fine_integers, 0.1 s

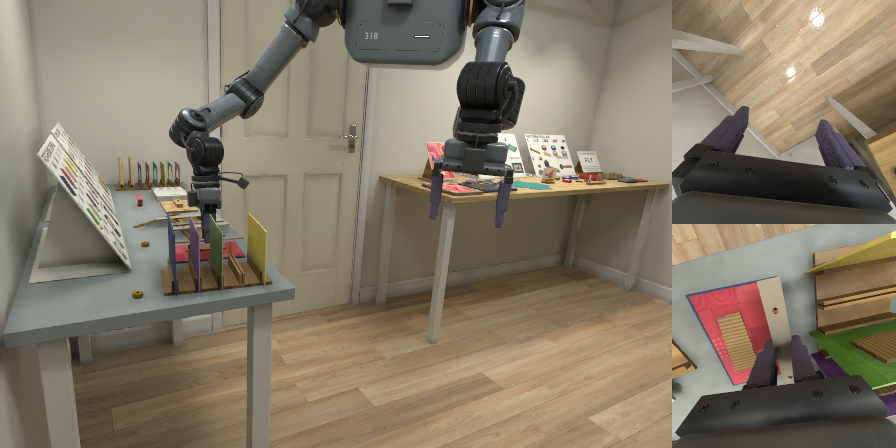R 418 -362 57, 10 10 -99, 73 67 14, 23. L 565 234 227, 0 0 -100, 0 100 0, 94. Base. Camera 1318 237 397, -92 -28 -27, -31 95 6
41799,-36203,5678,12427,28223,2065,2306,56505,23420,22691,0,31414,7,9400,0,0,0

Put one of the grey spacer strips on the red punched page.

41888,-36083,5179,12579,28240,1989,0,56503,23413,22688,4,31416,1,9400,-4,8,-4
